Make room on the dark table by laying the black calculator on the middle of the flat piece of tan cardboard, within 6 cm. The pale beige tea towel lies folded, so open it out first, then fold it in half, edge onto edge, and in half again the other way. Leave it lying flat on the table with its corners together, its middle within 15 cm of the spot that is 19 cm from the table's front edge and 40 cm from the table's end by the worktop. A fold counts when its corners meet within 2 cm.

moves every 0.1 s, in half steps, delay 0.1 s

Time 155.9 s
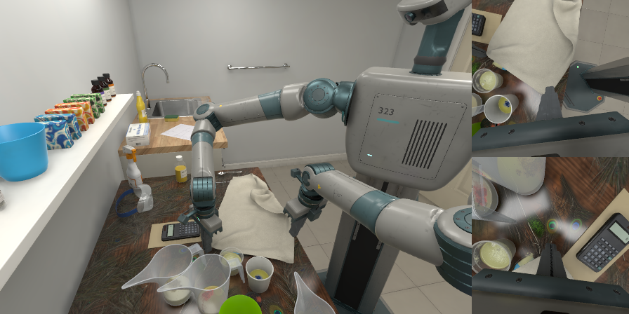C528 R474677405499600503438497578002e475579482 L547653399490597522587498550000e584568308

hold
hold
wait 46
R501504502 L481526518501484502500
R500500503 L463554537502470506500
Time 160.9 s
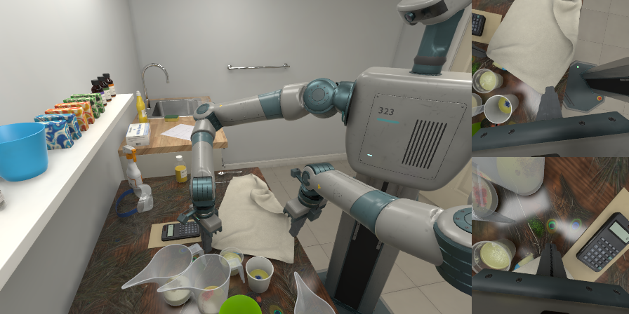C528 R474677405499600502438498578002e475579483 L547653400490597522587498550000e584568308

R497496503 L447576552504460507500
R495492504 L446578554505458509500e494600558
L451574547504460507500e506614557
L461568538504466507500e520618551
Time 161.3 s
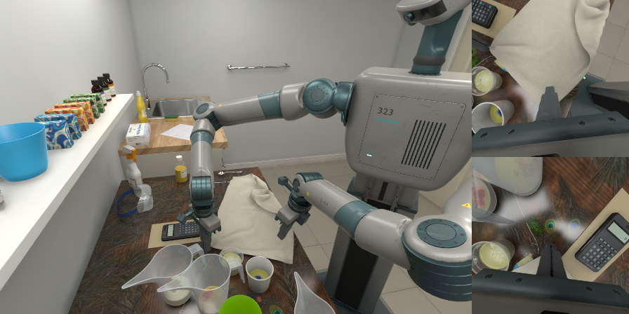C528 R473677406499600502438498579002e475578483 L538665408482596521573499568000e582580315

L477560522501478507500e528604539
L489548512e525574526
L498530504
L501514502
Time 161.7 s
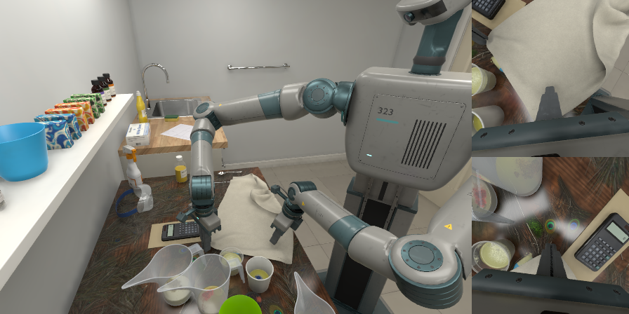C528 R473677406499600502438498579002e475578483 L534675412476595520564500577000e585598323

hold
L503500500500500500500
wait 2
L507500499
L514502498
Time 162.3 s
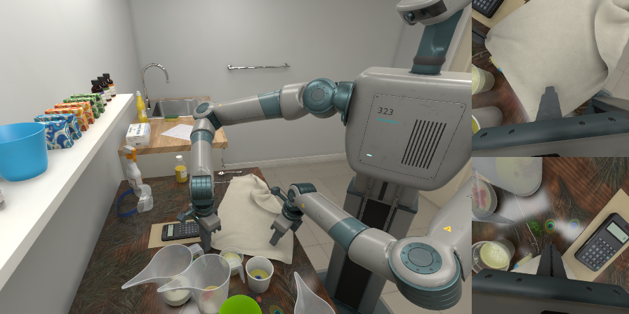C528 R473677406499600502438498579002e475578483 L534676412476595519564500577000e586600323

L530502493
L545502488
L557502486
L562502487
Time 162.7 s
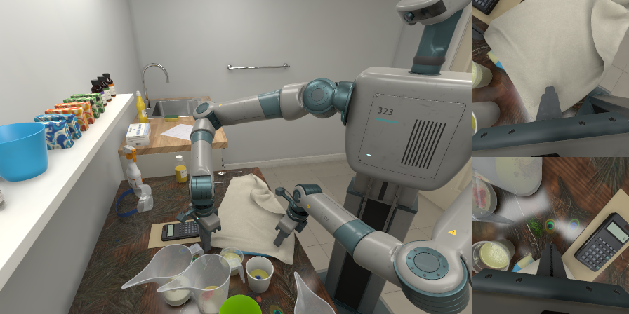C528 R473677406499600502438498579002e475578483 L537676411476595519564500577000e588600321

L567502486
L568502485
L568502485
L567502486
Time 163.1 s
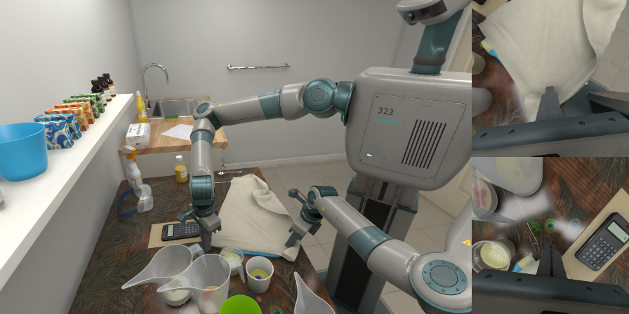C528 R473677406499600502438498579002e475578483 L549676408476595520564501577000e593603316

L567502486e523506475
L567502486
L567502483
L562498484
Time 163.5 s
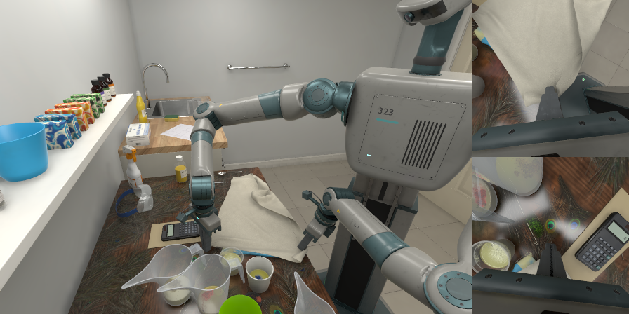C528 R473677406499600502438498579002e475578483 L558676406475595520564501577000e598604312

L543476482
L519450482499500498511
L496434480497504497500
R498498501 L483432477495510494525
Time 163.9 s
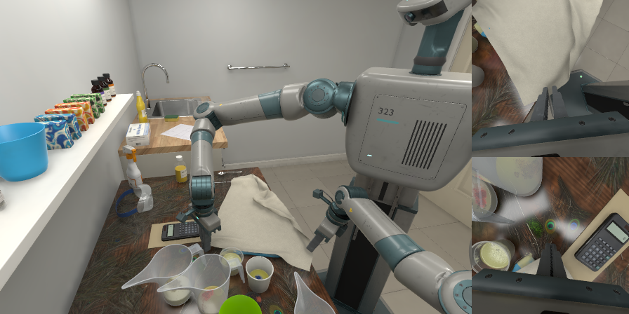C528 R473677405499600502438498579002e475578483 L566672402476595519564500577011e601604308

R488498502 L471438475489520491500
R475496505 L464442473486530486525
R465494506 L457444471484534484500
R461494507 L458446472484534484500e445398512
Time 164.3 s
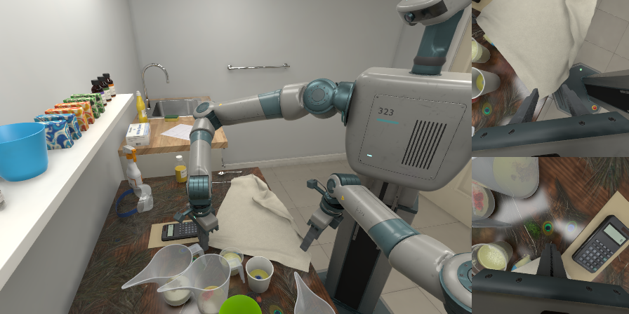C528 R471677406499600502438498579002e475578483 L562662398482597516571501570062e594591306

R461494507 L472462482488524489500
R464494507 L488480492
R475496505 L499494498
hold
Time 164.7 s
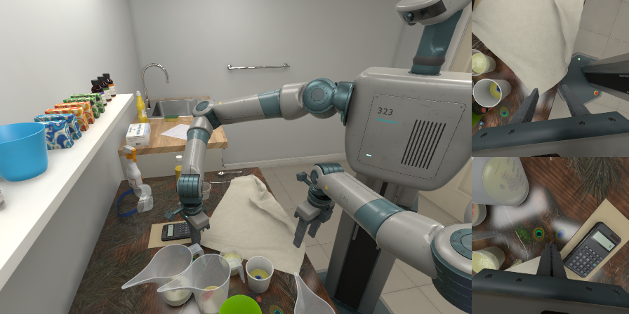C528 R463676407499600502438498579002e474576484 L555655395492599511582500558062e587577307

hold
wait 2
L503498500
L500502497500502500500
R503496500 L491520484496512498500
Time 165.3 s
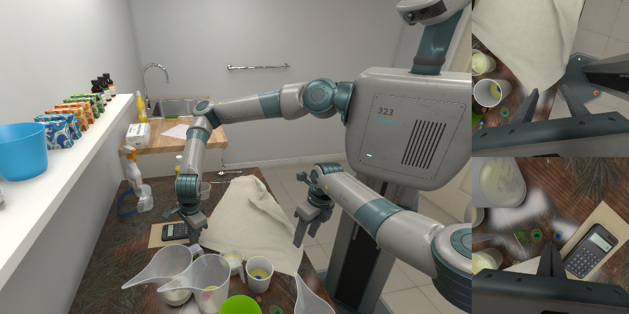C528 R462676407499600502438498579002e474576484 L555655395492599511581500558062e586577307

L480542467490522495500
L472558458485530492500
L471562456484532493500
L473558462485528494500
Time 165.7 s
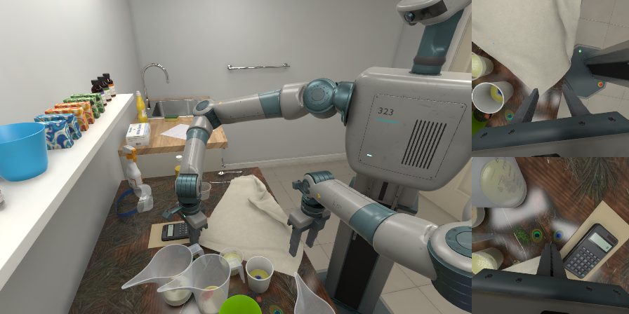C528 R462676407499600502438498579002e474576484 L552663389497600506588500547062e586577308

L479554468489522496500
L485548476493514498500
L490544485
L494540490
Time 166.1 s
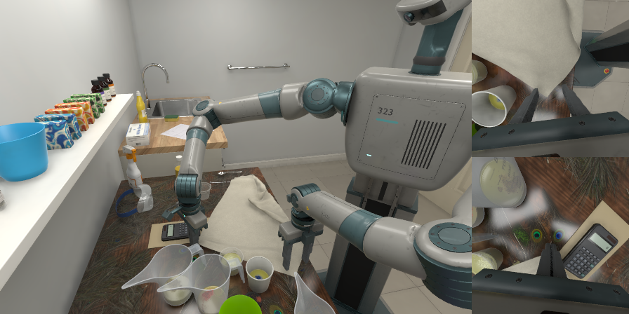C528 R462676407499600502438498579002e474576484 L548672384500600500594500535062e584578312

L495538494
L498526494
hold
L500508497500500500490
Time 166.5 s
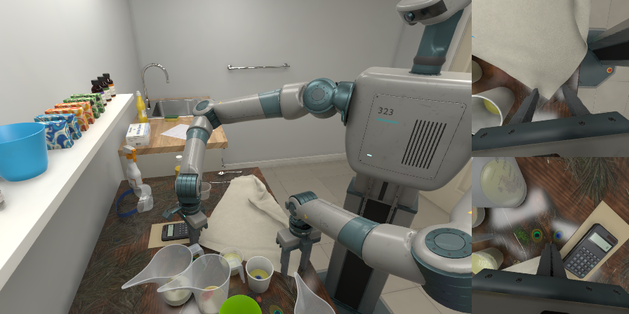C528 R462676407499600502438498579002e474576484 L547677383500600500594500535062e585582312

hold
hold
L502508499
L502508499500498500490
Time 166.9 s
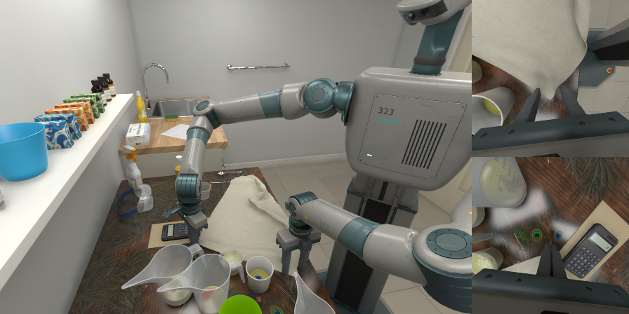C528 R462676407499600502438498579002e474576484 L546677383500600501594500534052e585582312

hold
L503508500499500498490
hold
L503508500497500500497
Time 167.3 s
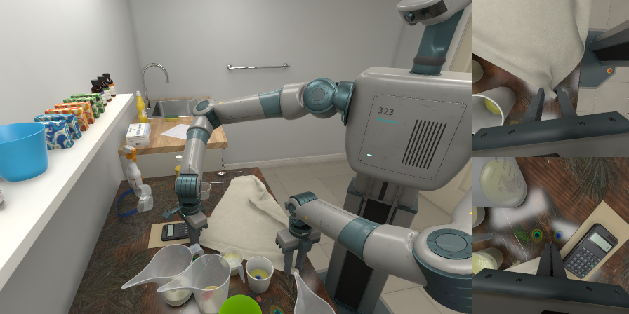C528 R462676407499600502438498579002e474576483 L546677383499600501594500535032e585582312

hold
L503508500500500500492
hold
L503508500500500500497
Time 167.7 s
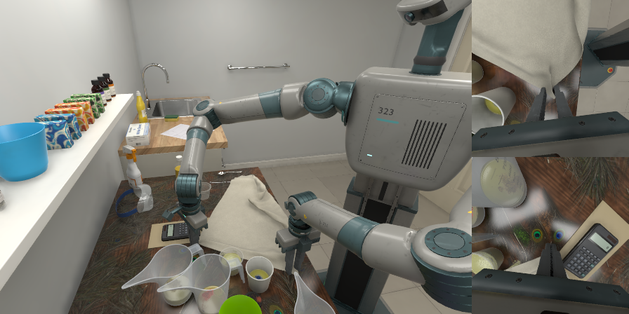C528 R462676407499600502438498579002e474576484 L546677383499600500594500535022e584582313

hold
L504508499499498498492
hold
L504508499499500498497
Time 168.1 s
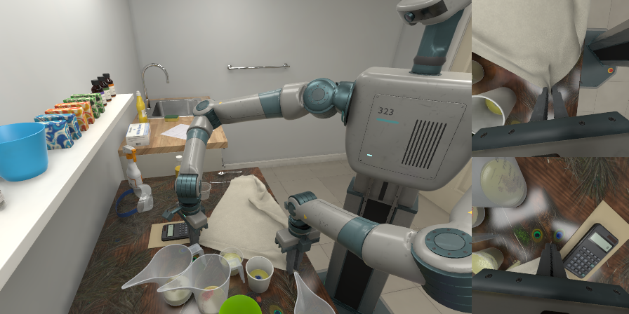C528 R462676407499600502438498579002e474576484 L546677383499600500594501535012e584582312

hold
L506508500499500498495
hold
hold
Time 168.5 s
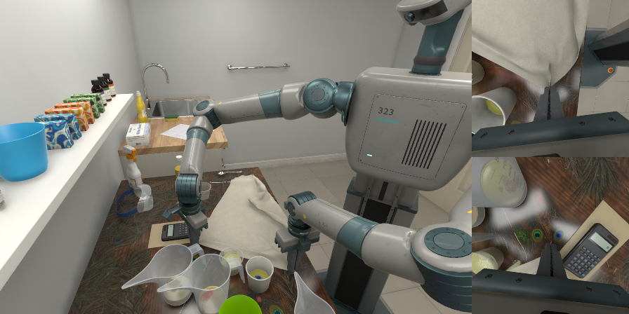C528 R462676407499600502438498579002e474576484 L545677383499600500594501535003e584582313

L504508499
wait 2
R503476510500508500500 L505484506501500502500
R508454519498516501500 L506460513504502502500
R513434528497524500500 L507436520505504503500
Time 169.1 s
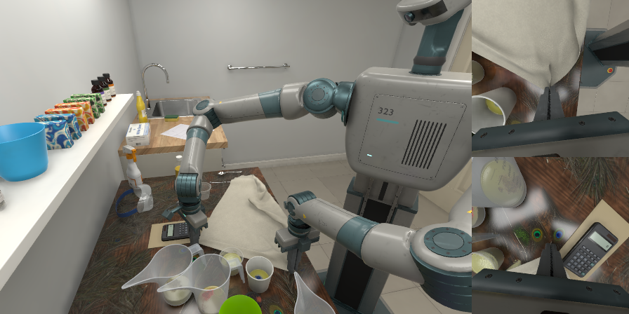C528 R462674408499600502440498580002e474576484 L545676384499600501594501535003e584582313

R519428531497526500500 L508426522504504502500
R517426536499526498500 L507420523504504502500e487454498
R516422541499526498500 L502418524505504503500e487450498
R514418551499530498500 L498414528507506505500
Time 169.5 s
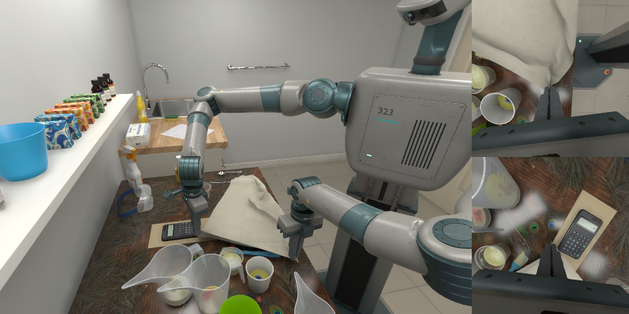C528 R464664412499600501451499587002e475564490 L546666387498600503594501533003e583576311

R513412559499532498500 L496410532511506507500
R513406568500536500500 L493406535512508508500
R511400575502536499500 L491402536513508510500
R512396579502538499500 L488400539513508510500
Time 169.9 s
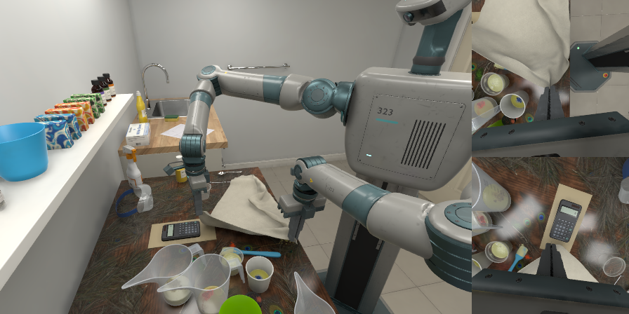C528 R466647423499600500471500596002e479546498 L545648393494599509596503529003e582568310

R510396580500538497500e563374549 L489398540513508510500
R509396582499538498500e573382546 L489398540513506510500
R509398582500536500500e581390547 L489396540513508510500
R509398582500536500500e586398543 L489398540513508510500
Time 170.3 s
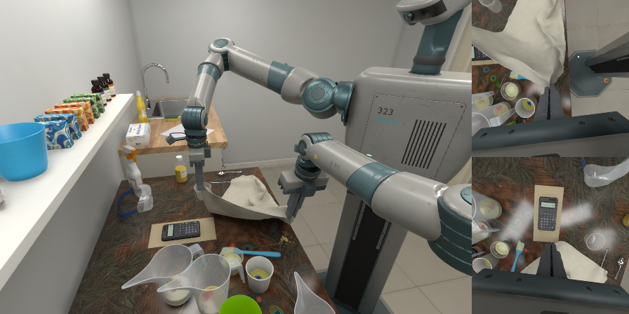C528 R467629437500600500493500600002e489523507 L542631400488598517597507525003e581560309

R510396580502536499500e591408543 L488396539513508510500
R510396580502538499500 L485398538513508510500
R510396580500538500500 L483396538513506510500
R509394579498538501500 L477396535512506511500
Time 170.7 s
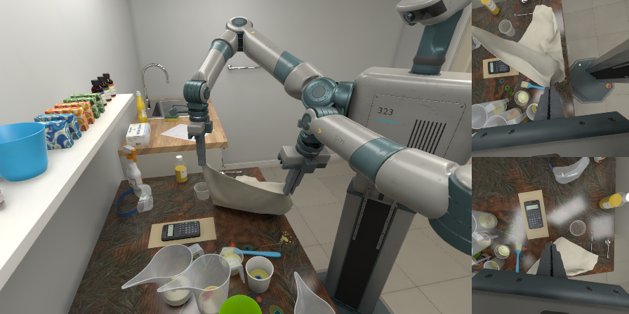C528 R469612451500600500516500599002e506505514 L540613406484595526597511521003e581553310

R508394577494536502500 L473394533509506514500
R506394576493536504500 L466394531509506516500
R505394574493538504500e605470534 L462394532507504518500
R507392573493538504500e594504546 L458392530507504518500
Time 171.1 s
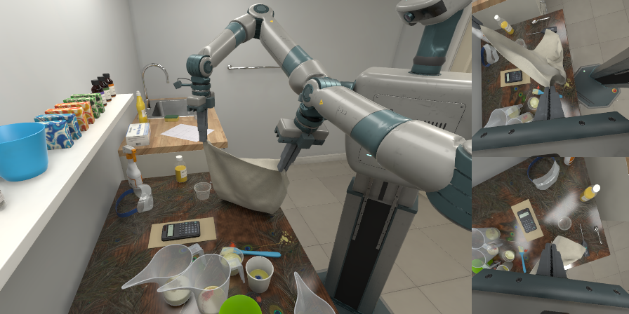C528 R469596463498600497535503594002e525494521 L535597411479593531597516519003e579545312

R505392571491538505500e583544561 L456392529507504518500
R504392573491538505500e570572567 L456392529507504518500
R505394574491538505500e553582560 L456394529505504519500
R504394573493538504500e534584550 L454394526505502519500e499432524
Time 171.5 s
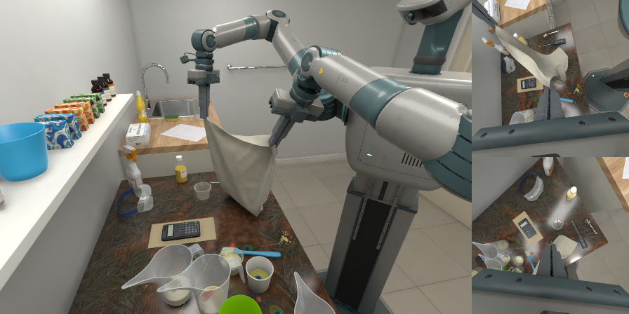C528 R470577476494600493555509583002e542498531 L527578416471589535595525517003e578536315

R506396569493538504500e519582541 L451396523505504519500e507420520
R505400561494538505500e507572530 L446400517507504520500e507430518
R505406556491538505500e510542518 L439406512508504522500e510438515
R505414546490540506500e519510507 L429414502509502526500e512448508
